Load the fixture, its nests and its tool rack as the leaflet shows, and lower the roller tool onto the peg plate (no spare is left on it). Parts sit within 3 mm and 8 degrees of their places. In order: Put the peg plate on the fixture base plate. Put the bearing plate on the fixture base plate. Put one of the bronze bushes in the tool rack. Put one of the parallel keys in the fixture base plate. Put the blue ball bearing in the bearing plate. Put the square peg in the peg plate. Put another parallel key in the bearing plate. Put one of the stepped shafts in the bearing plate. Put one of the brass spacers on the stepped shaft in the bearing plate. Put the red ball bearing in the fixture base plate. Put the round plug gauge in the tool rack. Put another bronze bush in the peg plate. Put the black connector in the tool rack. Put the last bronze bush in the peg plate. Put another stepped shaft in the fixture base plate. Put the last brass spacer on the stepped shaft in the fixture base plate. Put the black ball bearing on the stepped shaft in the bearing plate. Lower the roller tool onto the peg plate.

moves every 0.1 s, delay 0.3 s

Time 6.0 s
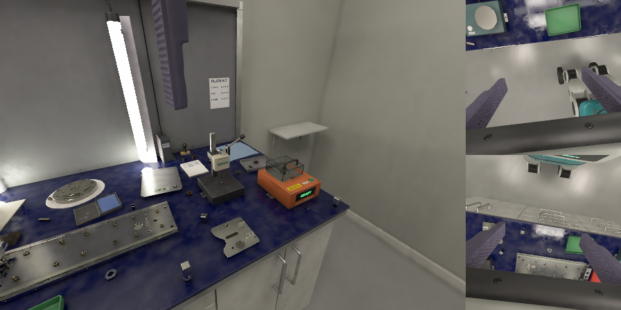C525 R471509281500600500415500448128e536477290 L379524258500600500585500552128e397487192 E469526

E599563
E580551
hold
hold
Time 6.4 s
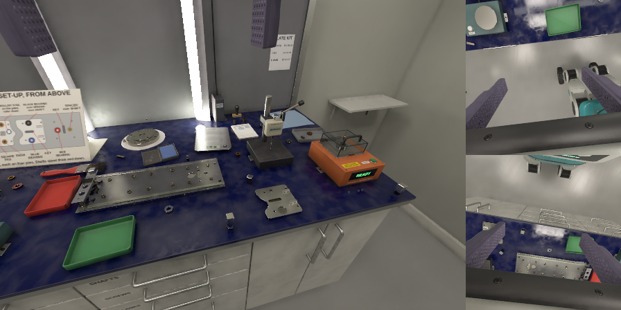C536 R489504288500600500403500477128e554472276 L394520295500600500597500523128e391482227 E487538

hold
hold
hold
hold
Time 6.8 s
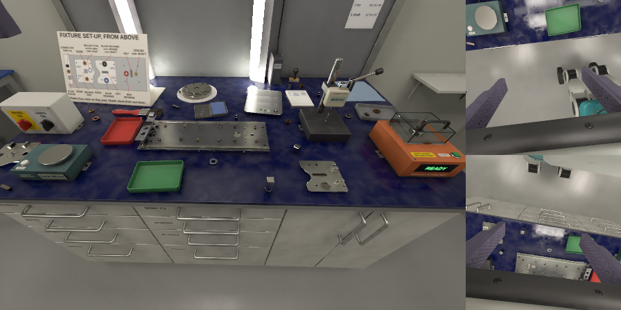C544 R501501289500600500400500499128e563470264 L411517317500600500600500502128e392480251 E500546

hold
B500500501
B500500506
B500500516
B500500526
B500500535
R499500500 L499500499 B500500544
